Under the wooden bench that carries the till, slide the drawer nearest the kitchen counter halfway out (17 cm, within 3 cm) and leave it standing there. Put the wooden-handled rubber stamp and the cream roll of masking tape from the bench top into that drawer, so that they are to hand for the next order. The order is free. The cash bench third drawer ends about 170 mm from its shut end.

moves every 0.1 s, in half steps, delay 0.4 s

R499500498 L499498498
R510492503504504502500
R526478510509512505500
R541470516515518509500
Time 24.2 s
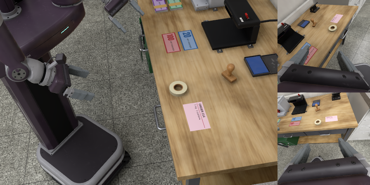C549 R445684423573565523528503404094e388580421 L481694515564561454425538446094e458594561

R551470519519524511500
R553476519522528511500
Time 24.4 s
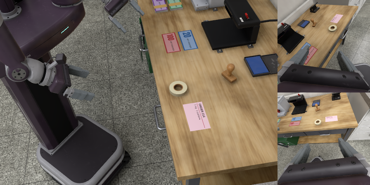C549 R446683423573565523526505404094e388580421 L481694515564561454425538446094e458594561

R551484519522526511460
R547496517522526511460
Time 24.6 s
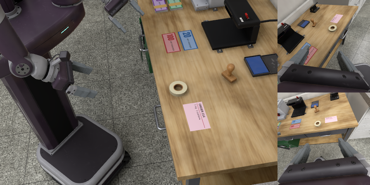C549 R452679426572567521517513402094e389577424 L481694515564561454425538446094e458594561

R544508516522528511472
R540522514523528513500
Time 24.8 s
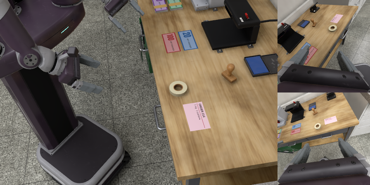C549 R457678427571568519508519402094e391575427 L481694515564561454425538446094e458594561

R536532513522526511500
R532544511522526511500
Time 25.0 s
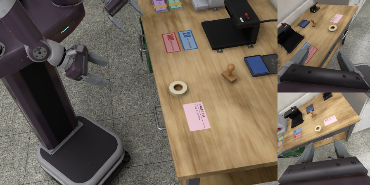C549 R464677430569570517494529405040e394574429 L481694515564561454425538446094e458594561

R527554509522528511500
R523564507522528511500
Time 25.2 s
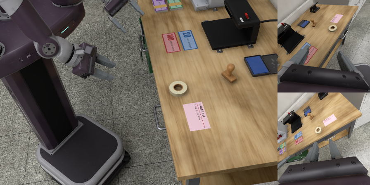C549 R467679431568572516485535407036e398576430 L481694515564561454425538446094e458594561

R521574507522528511500
R519580508520526512500
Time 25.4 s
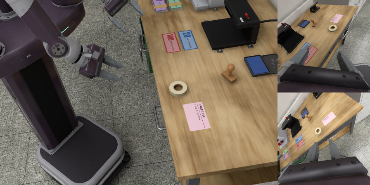C549 R472686433565574515471543414036e404579430 L481694515564561454425538446094e458594561

R518582506520526512500
R518582506522528511500
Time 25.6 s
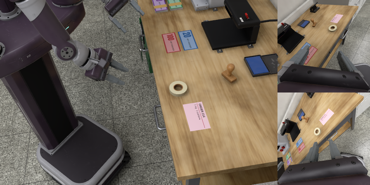C549 R474691434564576514463547420036e409584430 L481694515564561454425538446094e458594561

R516582508522528511500
R516582508522528511500
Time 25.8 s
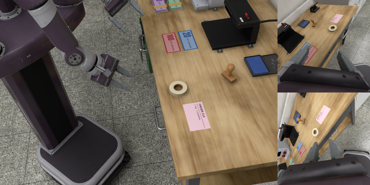C549 R478703435561578514450551430036e415591431 L481694515564561454425538446094e458594561

R517582505522528511500e556568499 Le499500498
R518582506522526511500
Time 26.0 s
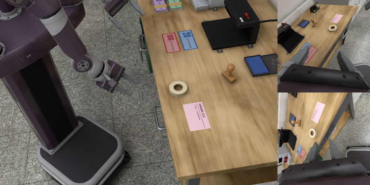C549 R480712436559580514440554441036e421599431 L481694515564561454425538446094e458594561

R516584508520526512500
R516582508520528512500
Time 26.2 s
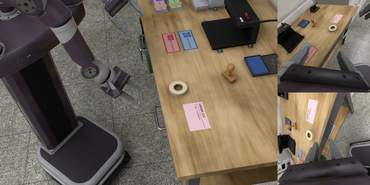C549 R482721437557581515432556453036e426607431 L481694515564561454425538446094e458594561

R516578508522528511500
R514568504519524511500
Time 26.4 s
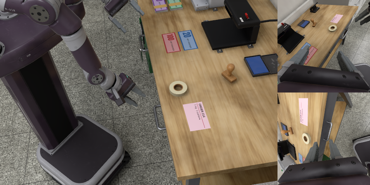C549 R484728438555582516427556461036e432614431 L481694515564561454425538446094e457594561

R511552504513518507500
R504532502508510504500
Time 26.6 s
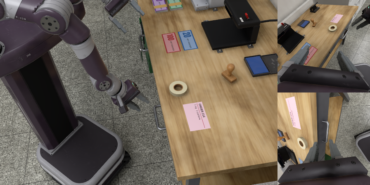C549 R487738439552584516420555474036e435623432 L481694515564561454425538446094e457594561

hold
hold
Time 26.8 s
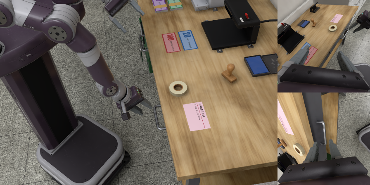C549 R489747440549585518415552488036e437631432 L481694515564561454425538446094e457594561

R499498498
hold
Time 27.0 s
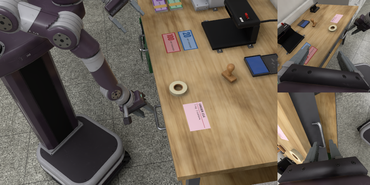C549 R490750441549585519414551491036e437635432 L481694515564561454425538446094e457594561

R508510504
R524530511502498499500
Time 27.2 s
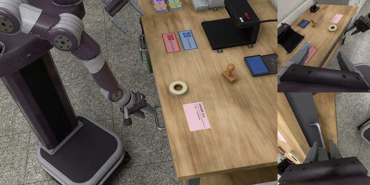C549 R489750441549585519414551492036e437635432 L481694515564561454425538446094e458594561

R532542515
R531542514499498498500
R526538510499498498500
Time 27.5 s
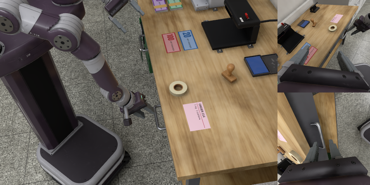C549 R490750441549585519414551491036e437637432 L481694515564561454425538446094e457594561

R520534509
R512524506
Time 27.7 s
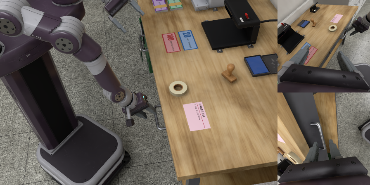C549 R494756443549585520415551491036e438643433 L481694515564561454425538446094e457594561

hold
R503504500500500500465
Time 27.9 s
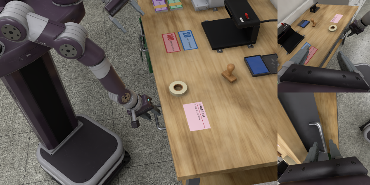C549 R498761444549585520415551490036e438649434 L481694515564561454425538446094e457594561

hold
hold
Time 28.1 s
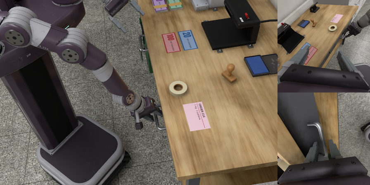C549 R499763445549585520415552490036e438653435 L481694515564561454425538446094e458594561

R500500500
R500500500502502499500
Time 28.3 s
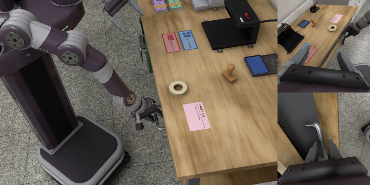C549 R499763445549585520415552490036e437653435 L480694515564561454425538446094e457594561

hold
hold
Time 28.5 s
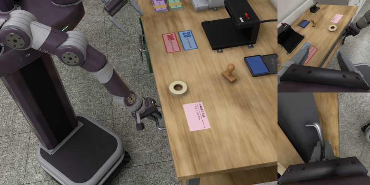C549 R499764445549585520415551489012e438653435 L481694515564561454425538446094e457594561

R480500498
R457500494500500500500
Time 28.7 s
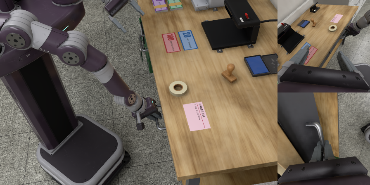C549 R499764445549585520415552489012e437654435 L481694515564561454425538446094e458594561

R433500492
R418500491
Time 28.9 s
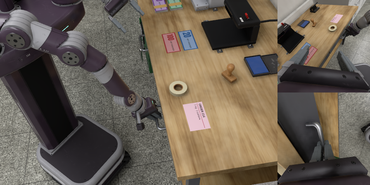C549 R499764445549585520415552489012e437654435 L481694515564561454425538446094e458594561

R413500490
R414502492 L496498501
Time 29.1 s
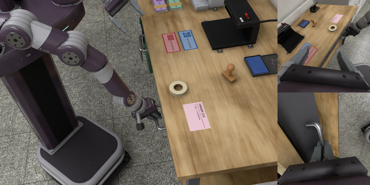C549 R497764445550584520416552488012e437652434 L481694515564561454425538446094e458594561

R417502492
R417502492
